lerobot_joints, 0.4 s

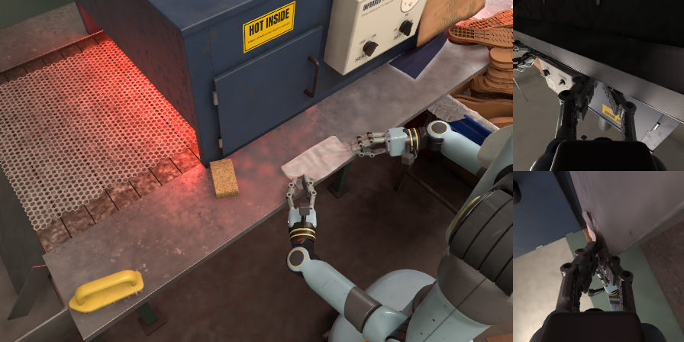R joints -6 -1 92 76 -52 20, 461 -63 19, 60 76 -24, -37 0 -93, 3. L joints -8 5 81 123 -46 57, 468 137 24, 78 -62 8, 62 78 1, 15. Torso joints 439. Camera 38 615 934, 47 -36 -81, -61 -79 0
{"right_j1.pos": -5.8, "right_j2.pos": -0.5, "right_j3.pos": 92.2, "right_j4.pos": 76.3, "right_j5.pos": -51.8, "right_j6.pos": 20.3, "right_grip.pos": 2, "left_j1.pos": -7.7, "left_j2.pos": 5.3, "left_j3.pos": 80.6, "left_j4.pos": 122.9, "left_j5.pos": -45.7, "left_j6.pos": 56.8, "left_grip.pos": 14, "t1.pos": 439.1}

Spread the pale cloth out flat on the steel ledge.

{"right_j1.pos": -5.8, "right_j2.pos": -0.5, "right_j3.pos": 92.3, "right_j4.pos": 76.2, "right_j5.pos": -51.8, "right_j6.pos": 20.4, "right_grip.pos": 5, "left_j1.pos": -11.9, "left_j2.pos": 8.2, "left_j3.pos": 84.4, "left_j4.pos": 125.9, "left_j5.pos": -45.7, "left_j6.pos": 56.6, "left_grip.pos": 19, "t1.pos": 438.9}
